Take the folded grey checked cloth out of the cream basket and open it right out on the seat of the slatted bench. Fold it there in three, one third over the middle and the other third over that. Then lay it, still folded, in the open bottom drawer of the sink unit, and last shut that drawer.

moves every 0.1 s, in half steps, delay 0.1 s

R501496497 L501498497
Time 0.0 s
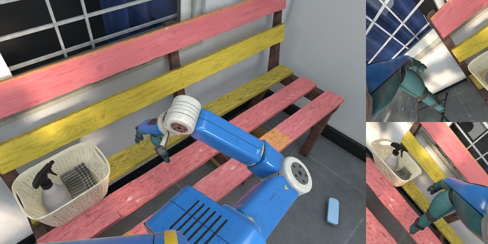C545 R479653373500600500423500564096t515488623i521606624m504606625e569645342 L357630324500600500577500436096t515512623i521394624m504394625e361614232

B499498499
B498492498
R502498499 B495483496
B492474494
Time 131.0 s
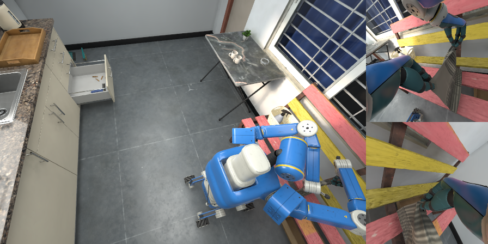C558 R782778314500600500577500436000t516542626i522553626m504549626e733719253 L725771308530594483450500413000t514464625i522453625m504453626e693693369

R492524532500498500500 L489528532
R492518529 L490522528e535554536
R490524531500498500500 L489526530e566626564
R491532539500496500500 L490534541e564652573
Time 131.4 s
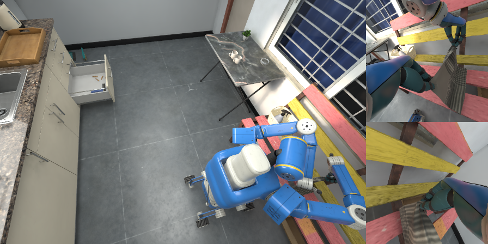C558 R780784321499600500578501438000t516542626i522553626m504549626e735722259 L723778315530594483450500413000t514464625i522453625m504453626e697697374

R489540548 L488542550e541632567
R485538550500496497500 L484544551e522604559
R484538549 L485544550e510584552
R485538547501496498500 L486544548e504574549
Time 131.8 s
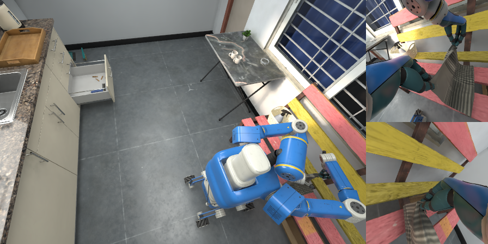C558 R778791329499600500579501439000t516542626i522553626m504549626e737726266 L721785323529594483450500413000t514464625i522453625m504453626e706724388

R488540547500496500500 L486546548e498564547
R486540545500496500500 L484546549e493552546
R486540545500496500500 L486546548e492544548
R489538545501496498500 L486544548
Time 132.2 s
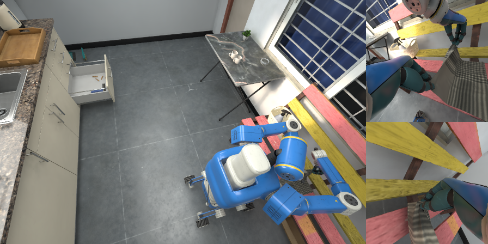C558 R776800339500600500581500441000t516542626i522553626m504549626e738732275 L718795333529594483450500413000t514464625i522453625m504453626e705738398

R487540544501496498500 L486544548e485536547
R486540545500496500500 L486544548e482536547
R486540545500496500500 L486546548
R487542544 L485548547
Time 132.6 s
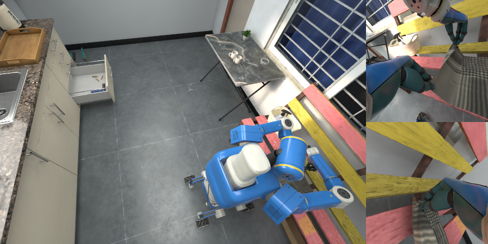C558 R773809349500600500583500444000t516542626i522553626m504549626e738737284 L715806344530594483450500413000t514464625i522453625m504453626e702745408

R487540541501496498500 L486546545
R490534538 L488540540
R492528532501496498500 L491536534
R492530529500496500500 L490536531
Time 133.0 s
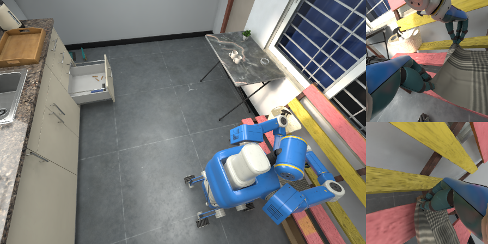C558 R770818358500600500584500446000t516542626i522553626m504549626e737743293 L713816353530594483450500413000t514464625i522453625m504453626e698750416

R490530528 L490534531
R490530528500498500500 L490534531
R492528529501496498500e488518537 L492536532
R492530529 L490536531
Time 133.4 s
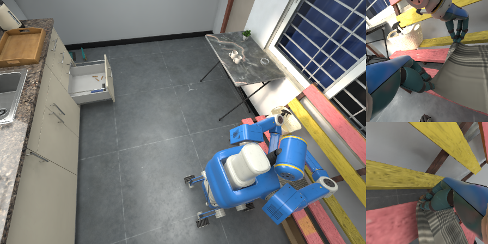C558 R769825364500600500585500448000t516542626i522553626m504549626e734748299 L711824360530594483450500413000t514464625i522453625m504453626e695753422

R492528529 L490536531e475524531
R491530526500498500500 L490536531e468532536
R492524522500496500500 L491528526e469530532
R496510512 L494512513e482516519
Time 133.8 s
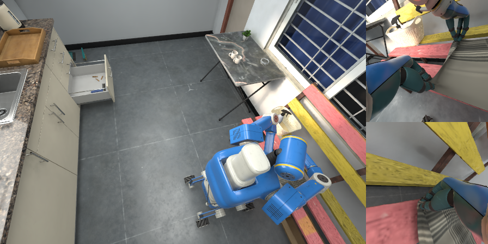C558 R767832370500600500586500449000t516542626i522553626m504549626e731753306 L709832367530594483450500413000t514464625i522453625m504453626e689758428

hold
L500498497
hold
hold
